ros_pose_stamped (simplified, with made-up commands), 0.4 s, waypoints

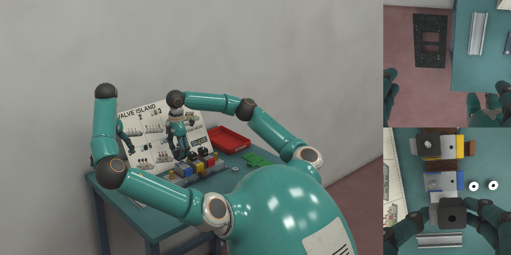R 508 50 149, 0 1 -100, -100 0 0, 40, tips 0 -28 145, 12 28 146, -12 28 146. L 470 346 261, 0 0 -100, 0 -100 0, 126, tips 0 75 145, 12 -74 147, -12 -74 147. Base. Camera -750 920 1007, 72 -54 -44, -61 -79 -3
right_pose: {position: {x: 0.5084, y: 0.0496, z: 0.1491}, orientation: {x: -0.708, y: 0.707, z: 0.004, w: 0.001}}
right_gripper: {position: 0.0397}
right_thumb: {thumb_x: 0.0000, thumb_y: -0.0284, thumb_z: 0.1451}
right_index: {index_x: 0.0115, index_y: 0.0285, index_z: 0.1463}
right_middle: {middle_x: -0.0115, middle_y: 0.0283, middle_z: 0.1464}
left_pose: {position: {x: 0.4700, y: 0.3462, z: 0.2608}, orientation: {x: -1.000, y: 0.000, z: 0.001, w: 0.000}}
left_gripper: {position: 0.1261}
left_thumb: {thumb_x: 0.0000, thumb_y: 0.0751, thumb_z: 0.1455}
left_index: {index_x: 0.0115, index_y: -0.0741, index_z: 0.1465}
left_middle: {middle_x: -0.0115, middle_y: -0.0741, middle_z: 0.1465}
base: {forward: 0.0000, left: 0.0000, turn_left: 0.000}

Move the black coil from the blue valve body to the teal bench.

right_pose: {position: {x: 0.4361, y: 0.1253, z: 0.0756}, orientation: {x: -0.708, y: 0.706, z: 0.005, w: 0.001}}
right_gripper: {position: 0.0249}
right_thumb: {thumb_x: 0.0000, thumb_y: -0.0142, thumb_z: 0.1409}
right_index: {index_x: 0.0115, index_y: 0.0167, index_z: 0.1434}
right_middle: {middle_x: -0.0115, middle_y: 0.0156, middle_z: 0.1434}
left_pose: {position: {x: 0.4701, y: 0.3463, z: 0.2607}, orientation: {x: -1.000, y: 0.000, z: 0.001, w: 0.000}}
base: {forward: 0.0001, left: 0.0000, turn_left: 0.000}
